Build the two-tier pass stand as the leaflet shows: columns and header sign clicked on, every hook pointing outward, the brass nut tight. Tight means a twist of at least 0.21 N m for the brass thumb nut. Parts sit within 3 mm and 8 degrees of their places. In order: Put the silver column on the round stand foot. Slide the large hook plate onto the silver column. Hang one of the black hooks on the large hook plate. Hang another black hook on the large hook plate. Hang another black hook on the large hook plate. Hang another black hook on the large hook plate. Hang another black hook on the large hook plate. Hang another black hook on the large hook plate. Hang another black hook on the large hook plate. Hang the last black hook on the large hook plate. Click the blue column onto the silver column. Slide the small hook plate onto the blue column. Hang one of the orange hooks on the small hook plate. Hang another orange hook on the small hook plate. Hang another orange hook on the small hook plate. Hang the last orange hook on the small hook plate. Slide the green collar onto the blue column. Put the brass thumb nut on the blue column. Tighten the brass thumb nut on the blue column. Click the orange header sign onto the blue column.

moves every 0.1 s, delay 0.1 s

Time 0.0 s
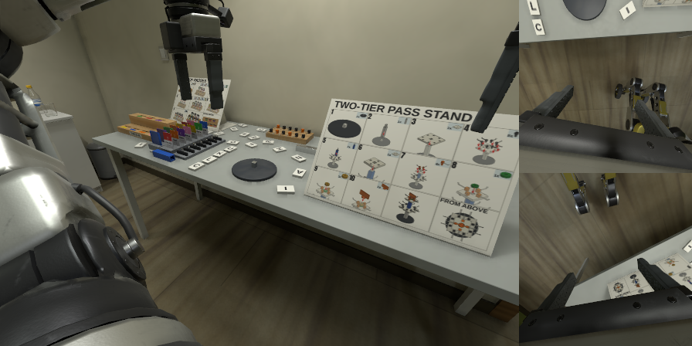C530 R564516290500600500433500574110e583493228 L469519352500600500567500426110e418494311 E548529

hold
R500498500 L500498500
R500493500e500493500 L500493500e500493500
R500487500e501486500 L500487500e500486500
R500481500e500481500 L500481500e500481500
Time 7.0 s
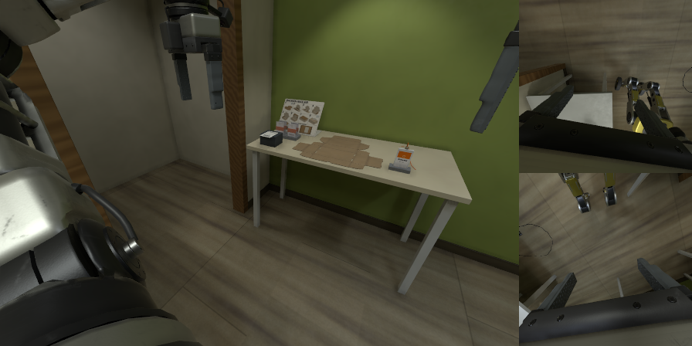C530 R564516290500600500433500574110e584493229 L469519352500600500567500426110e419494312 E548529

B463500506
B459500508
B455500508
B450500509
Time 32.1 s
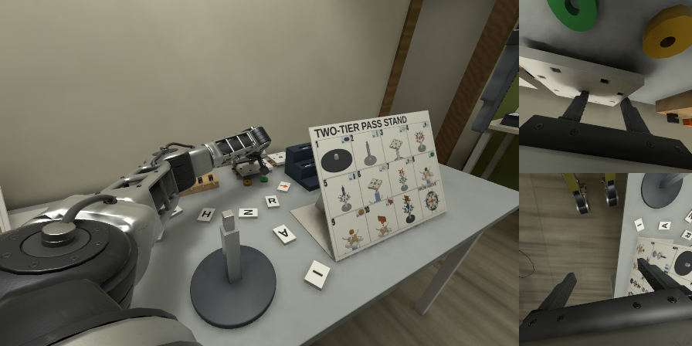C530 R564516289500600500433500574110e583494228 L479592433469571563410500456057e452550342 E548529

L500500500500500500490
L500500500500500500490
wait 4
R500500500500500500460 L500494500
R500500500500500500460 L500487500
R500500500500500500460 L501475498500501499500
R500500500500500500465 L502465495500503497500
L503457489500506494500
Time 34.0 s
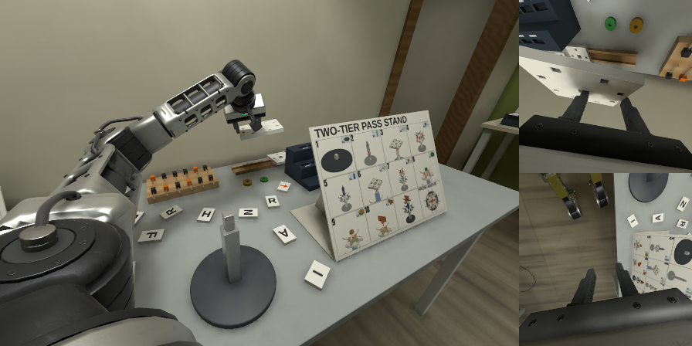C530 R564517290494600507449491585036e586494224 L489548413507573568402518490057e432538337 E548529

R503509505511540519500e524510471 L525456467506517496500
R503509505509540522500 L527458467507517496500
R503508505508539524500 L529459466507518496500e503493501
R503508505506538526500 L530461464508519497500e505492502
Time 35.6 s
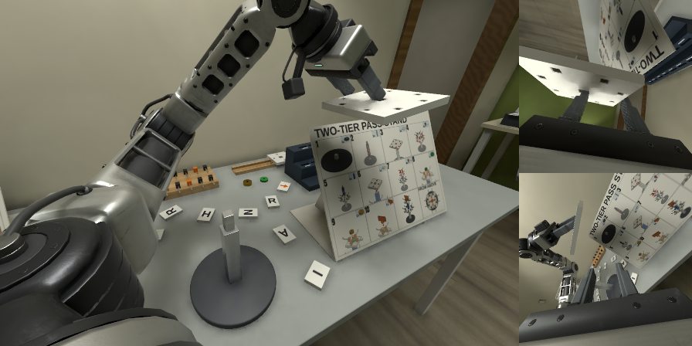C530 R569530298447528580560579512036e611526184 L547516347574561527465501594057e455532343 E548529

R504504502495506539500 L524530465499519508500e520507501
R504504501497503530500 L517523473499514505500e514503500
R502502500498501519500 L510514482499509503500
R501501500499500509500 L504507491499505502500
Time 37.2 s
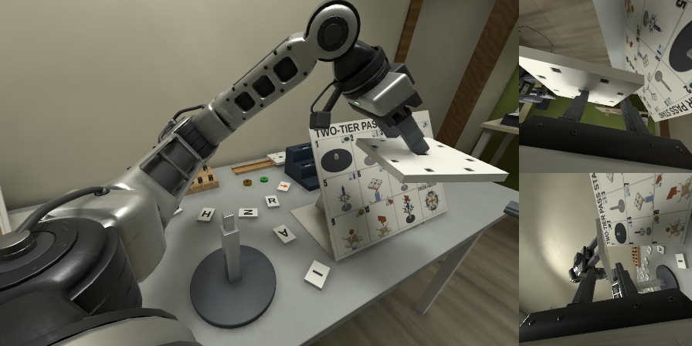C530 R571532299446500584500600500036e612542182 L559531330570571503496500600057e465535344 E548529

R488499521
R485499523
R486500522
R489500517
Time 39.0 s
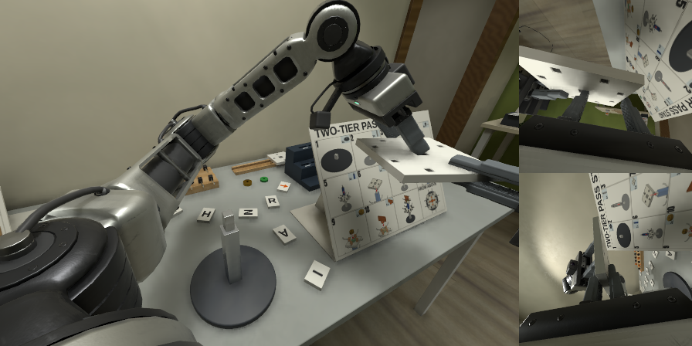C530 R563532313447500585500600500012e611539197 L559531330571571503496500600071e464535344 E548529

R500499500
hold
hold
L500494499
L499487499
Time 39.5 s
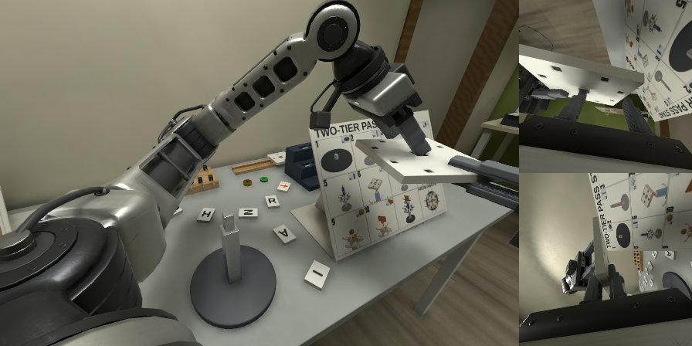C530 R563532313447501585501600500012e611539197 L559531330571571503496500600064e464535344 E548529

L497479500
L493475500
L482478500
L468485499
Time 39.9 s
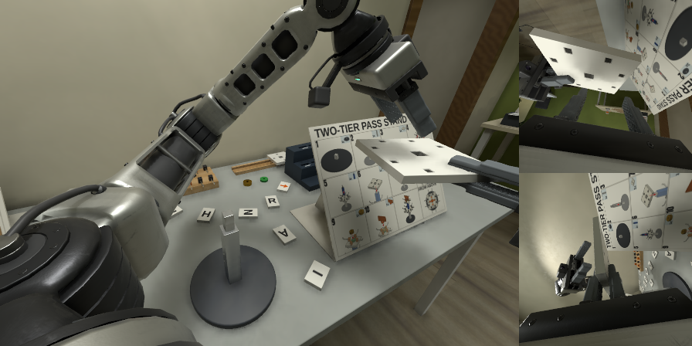C530 R563532313447501585501600500012e611539197 L557521330571571503496500600064e466531343 E548529

L455494500
L448500499
L447503499
L450503499
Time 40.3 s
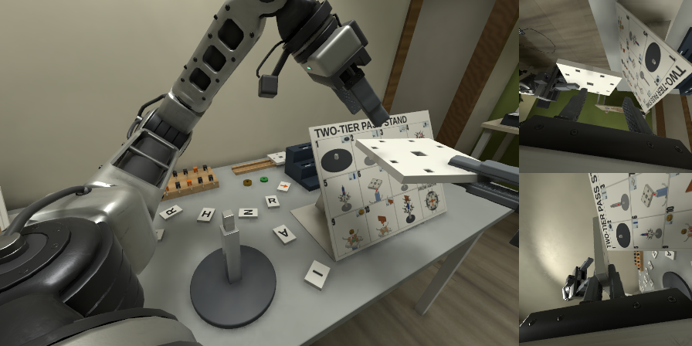C530 R563532313447501585501600500012e611539197 L537519330571570503496500600064e452532343 E548529

L462503499
L476502499
L489501500
L496500500
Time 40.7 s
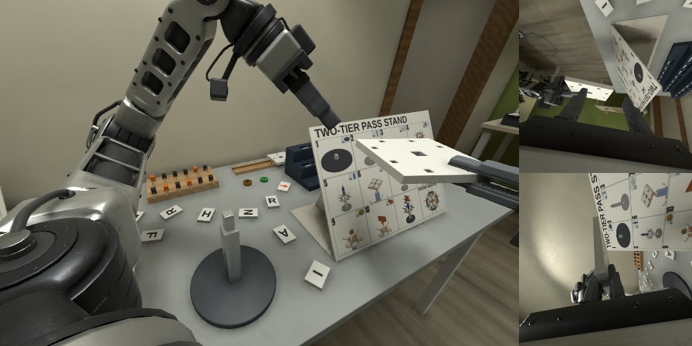C530 R563532313447501585501600500012e611539197 L523520329571571503496500600064e436533339 E548529

hold
hold
R492501499500498500500
R481503499500497500500
R466505499501495501500
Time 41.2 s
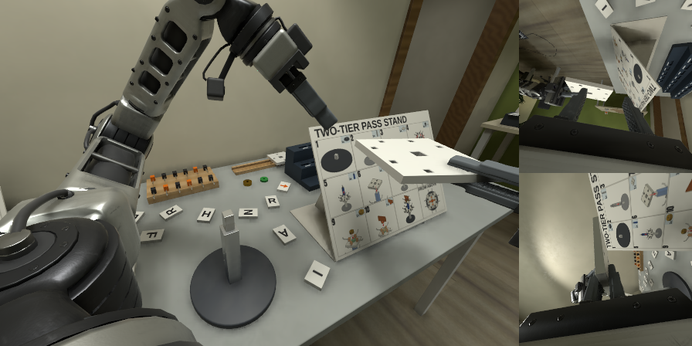C530 R562533313446501584501600499012e611539197 L522520329571571503496500600064e435533338 E548529

R455507498501492501500
R448509497500491500500
R445509496500491500500
R443509496501490500500
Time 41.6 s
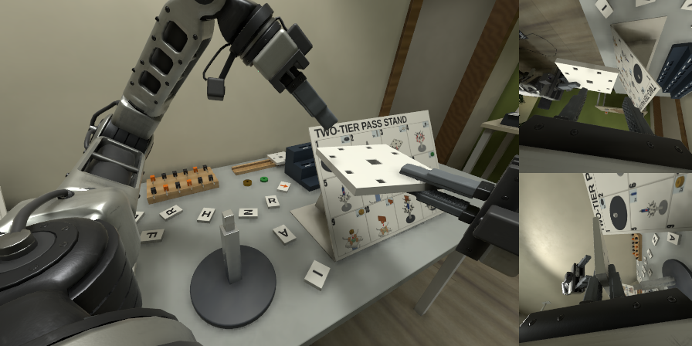C530 R544536312438501578500600499012e610540204 L522520329570571503496500600064e435533338 E548529

R443510496501490500500
R443510497500490500500
R444510496500490501500
R445510496500491501500
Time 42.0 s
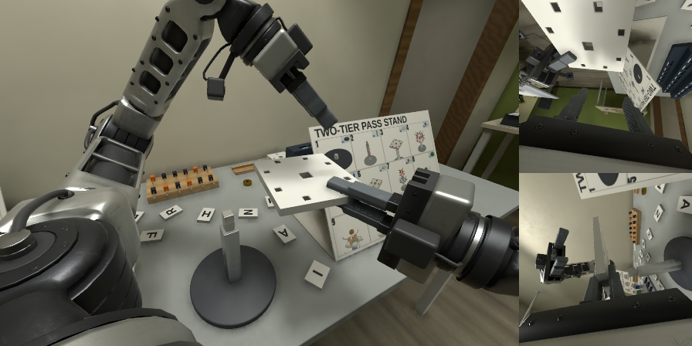C530 R519540310427501568501600500012e606541217 L522520329570571503496500600064e435533338 E548529

R448511496500491500500
R458514497500492500500
R470516498501495501500
R484514499
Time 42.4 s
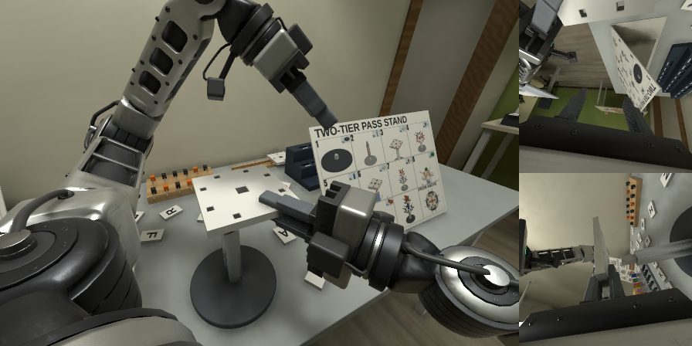C530 R497546309418501558501600499012e598544230 L522520329571571503496500600064e435533338 E548529

R494511499500499500500
R500506500
hold
R500499500
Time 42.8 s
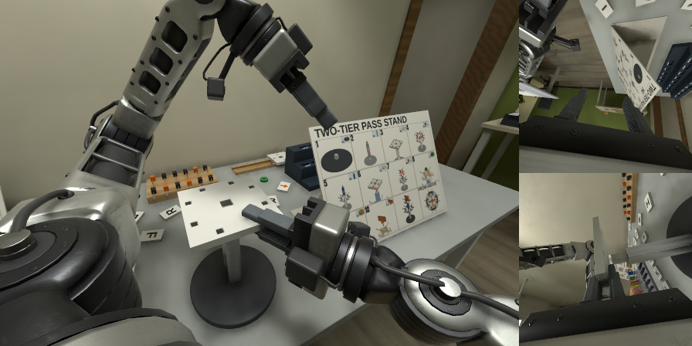C530 R493551308417501556500600500012e595549233 L522520329571571503496500600064e435533338 E548529

hold
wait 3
R500500500
R500502499501499500500
R500504499
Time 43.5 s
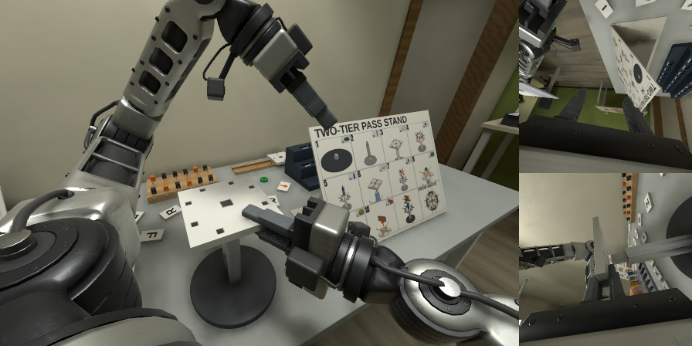C530 R493551308417501556501600500012e595549233 L522520329571571503496500600064e435533338 E548529

R500506500
R500508500
R500508500
R500505500
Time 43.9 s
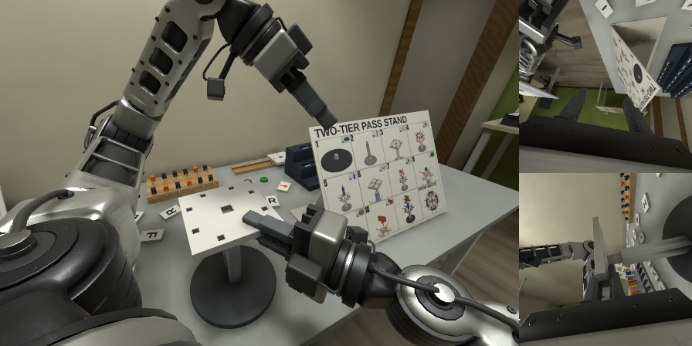C530 R493554308417501555501600500012e595552232 L522520329571571503496500600064e435533338 E548529

hold
hold
hold
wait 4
R500504500
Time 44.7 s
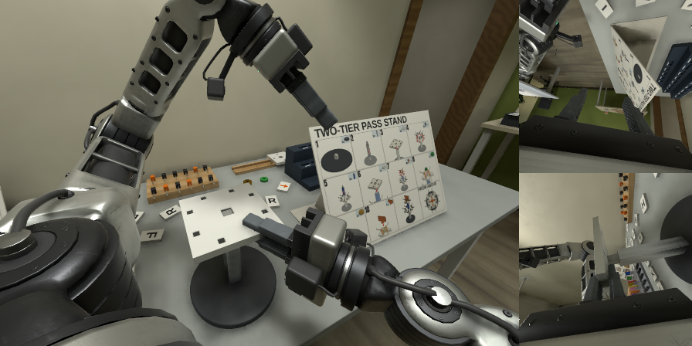C530 R493555308417501555501600500012e594554232 L522520329571571503496500600064e435533338 E548529

R500509500
R500513500
R500512500
R500508500
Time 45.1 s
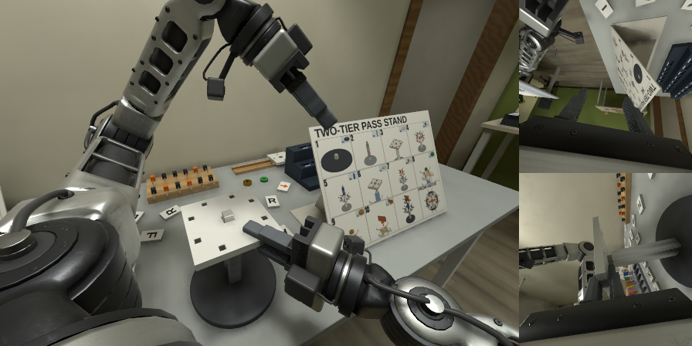C530 R493559308417501555501600500012e594557231 L522520329571571503496500600064e435533338 E548529

R500504500
R500502500
hold
hold
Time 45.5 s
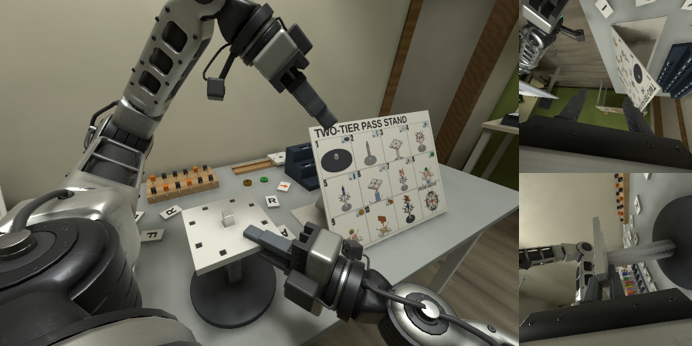C530 R493561308416500555500600500012e593560231 L522520329571571503496500600064e435533338 E548529

hold
hold
R500501500
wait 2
R500501500499500500524
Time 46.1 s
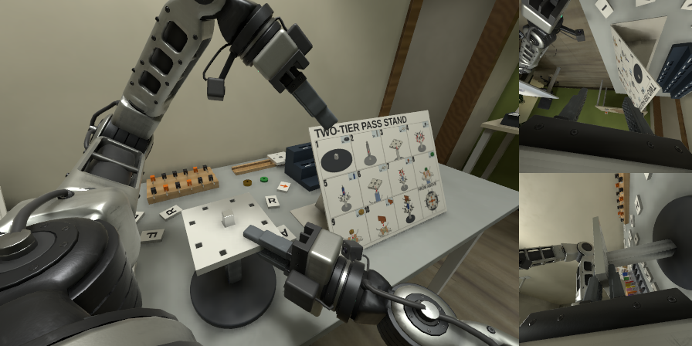C530 R493561308417500555500600501012e593561230 L522520329571571503496500600064e435533338 E548529

hold
R500501500500500499500
hold
hold
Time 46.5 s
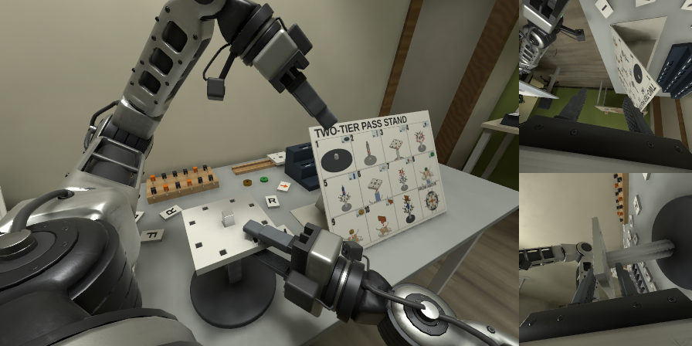C530 R493561308417500555500600500036e593560230 L522520329571571503496500600064e435533338 E548529

hold
L495505506497497502462
L488511513493493504500
L479519523488487506500
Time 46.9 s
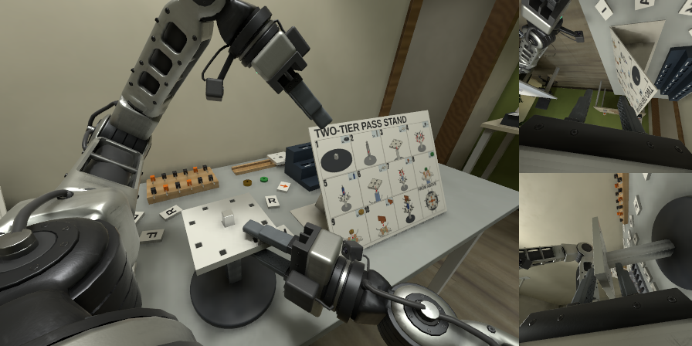C530 R493561308417500555501600500036e593560231 L521522331569572503493503600031e434534338 E548529

L472526531484482508500
L468530536483478510500
L466532537483476512500
L465532538483475512500
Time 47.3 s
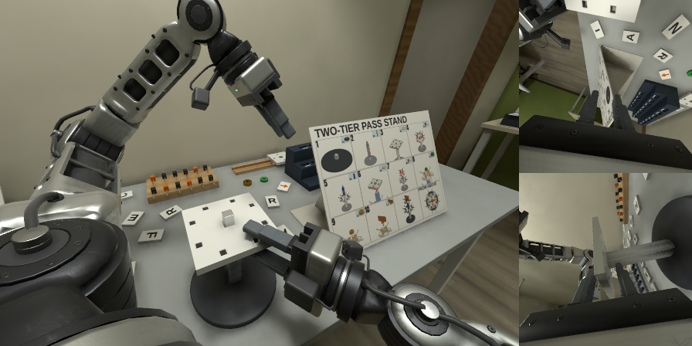C530 R493561308417501555501600500036e593560231 L509533345559581503464523590026e423535332 E548529

L465531538484475511500
L465531538486474511500
L465532538487473512500
L465531538488473512500
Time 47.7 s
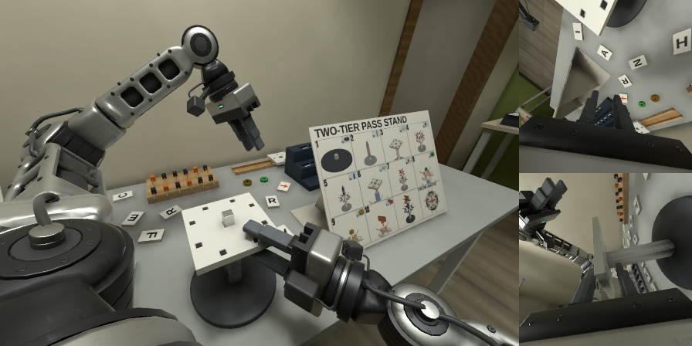C530 R493561308417500555501600500036e593560231 L493547361543590502429533562026e417534328 E548529

L465531539489472512500
L465531539491472512500
L465531538492471512500
L465531538493471511500
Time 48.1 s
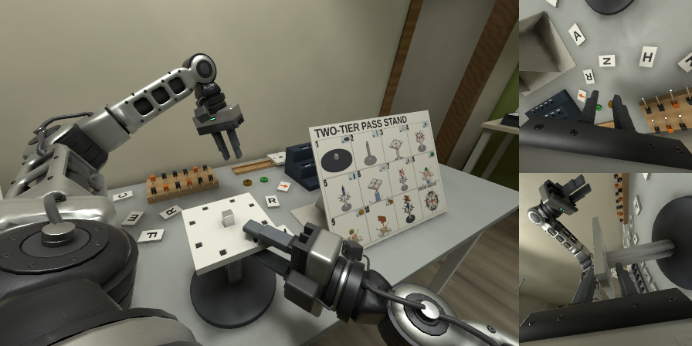C530 R493561308417501555501600500036e593560231 L478560378526597501406525522026e417535328 E548529

L465531538494471511500
L466531538496471512500e516507512
L468530537498472512500e519507512
L473529531499477510500e518507510
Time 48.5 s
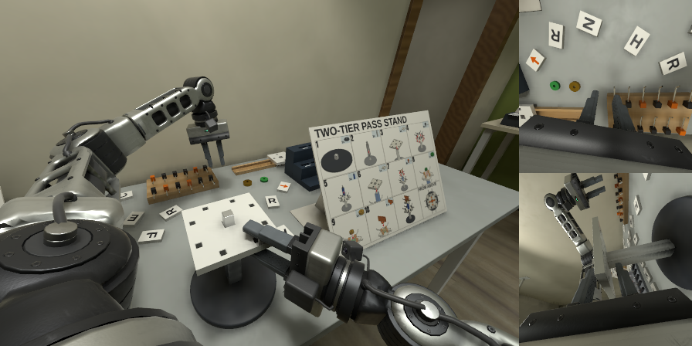C530 R493561308417501555501600500036e593560231 L462574394509600500403509477026e423538332 E548529

L480528523500483507500e514506508
L490521513500490504500
L497514506501496502500
L500507502
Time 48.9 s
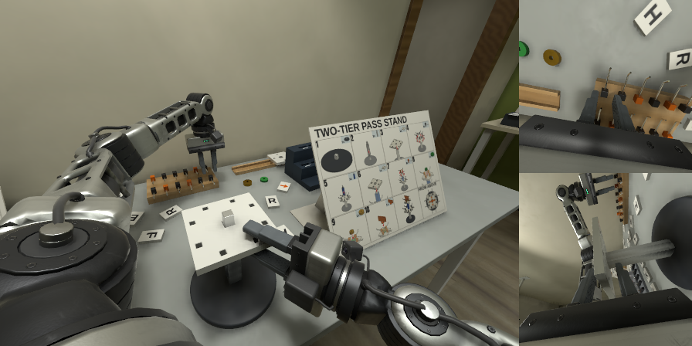C530 R493561308417501555501600500036e593560231 L455584402501600499410500456026e429541335 E548529

hold
hold
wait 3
L501503501
L501506501
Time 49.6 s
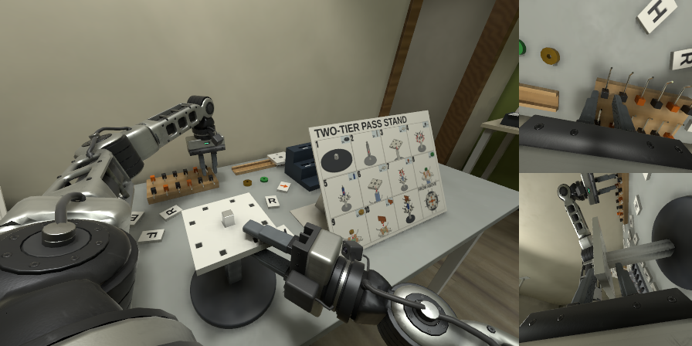C530 R493561308417500555501600500036e593560231 L455585402500600500410500456026e429541335 E548529

L500510501
L500512501
L500511501
L501508500
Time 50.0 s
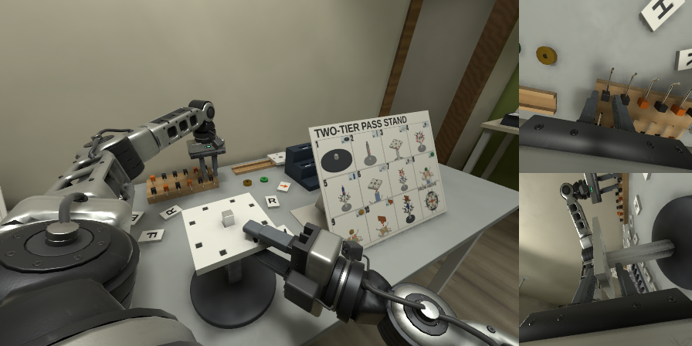C530 R493561308417500555501600500036e593560231 L455589402500600500410500456026e429542335 E548529

hold
L500501500
hold
hold
L500500500500500500474
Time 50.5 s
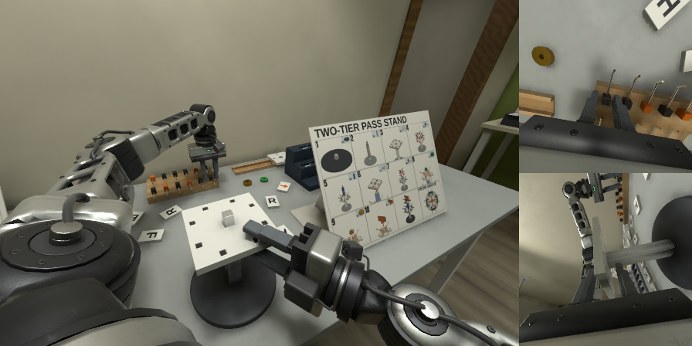C530 R493561308417500555501600500036e593560231 L455591402500600500410500456026e429542335 E548529

hold
hold
hold
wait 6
R504500497 L501501501
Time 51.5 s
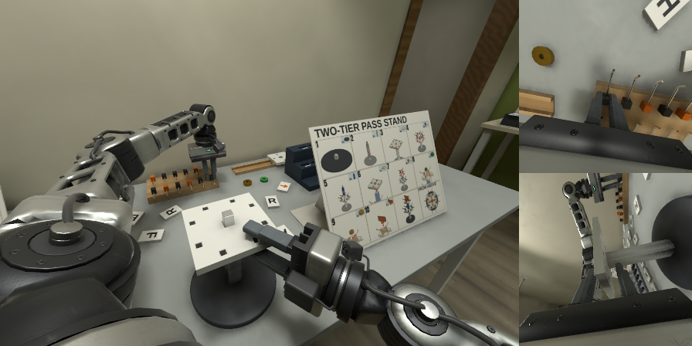C530 R493561308417500555501600500036e593560231 L455591402500600500410500456013e429542335 E548529

R510500493
R518500488
R525499484499500499500
R530496479498500497500
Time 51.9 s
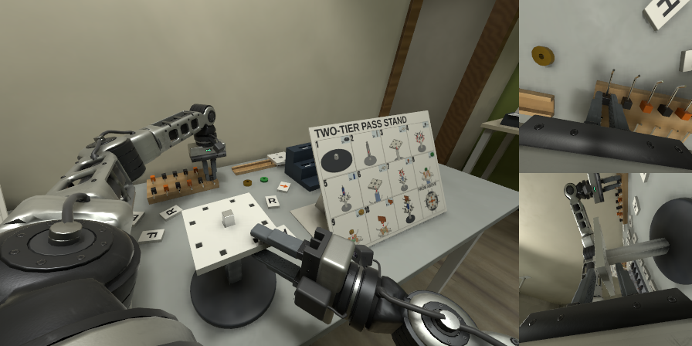C530 R497561305417500555501600500036e596560226 L455591403500600500410500456013e429542336 E548529

R533493475496500495500
R536490471494499492500
R538487469492499489500
R539485468491500487500
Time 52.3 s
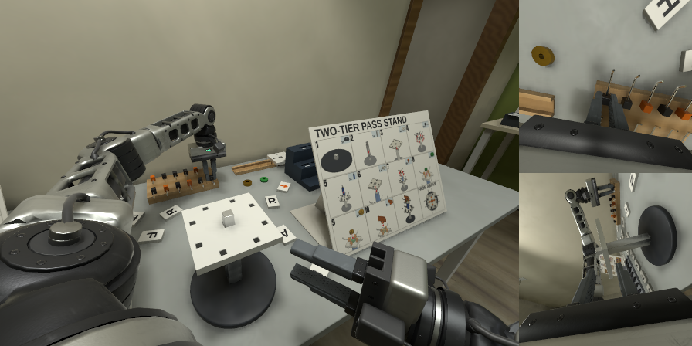C530 R512558295417510555508600495036e607548212 L455591403500600500410500456013e429542336 E548529

R539484468491500487500
R540484467491500487500
R540485467491499487500
R540485467491499487500
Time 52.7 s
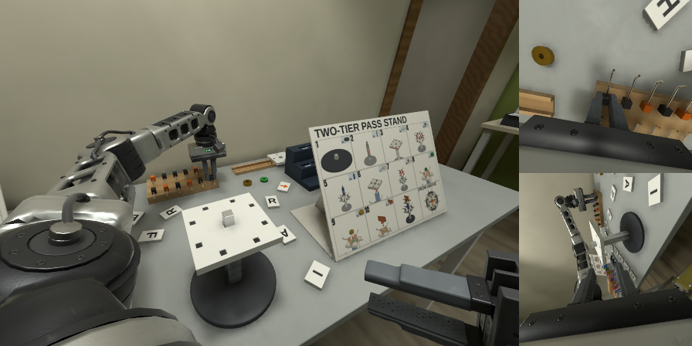C530 R529551280421532553527595482036e611525192 L455591403500600500410500456013e429542336 E548529

R541484467491499487500
R541484467491500487500
R541485467491500487500
R540485468491500487500
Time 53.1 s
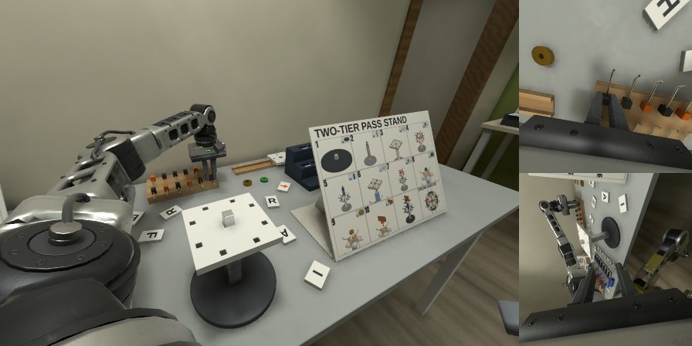C530 R546544266429553547544585471036e607515172 L455591403500600500410500456013e429542336 E548529

R536486471491499488500
R527489479493499491500
R518493486496500494500
R510497493498500497500
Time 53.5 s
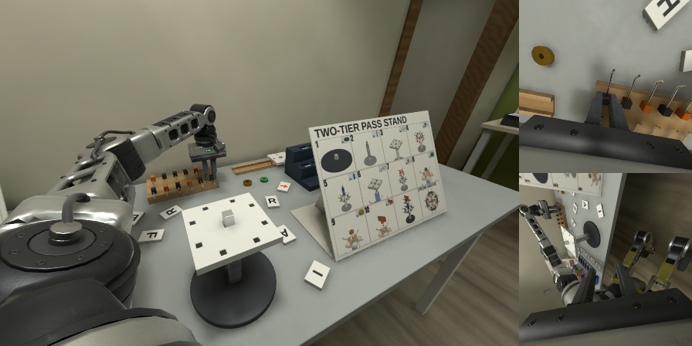C530 R561539254439568540557573463036e604514161 L455591403500600500410500456013e429542336 E548529

hold
hold
hold
R500500501 L501495500
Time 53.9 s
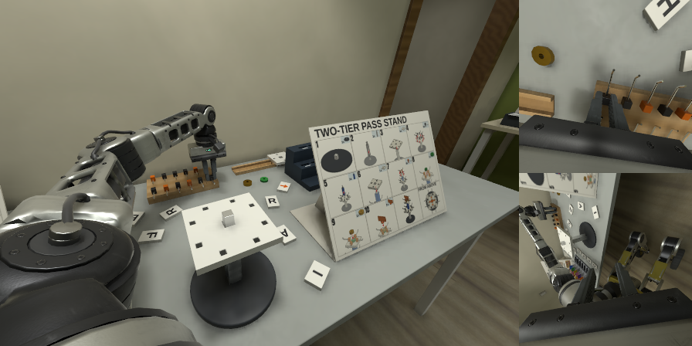C530 R564538252441571539559571461036e603514160 L455591403500600500410500456013e429542336 E548529

L501489500
L501479497502500498500
L502471493504499495500
L503466485509497490500
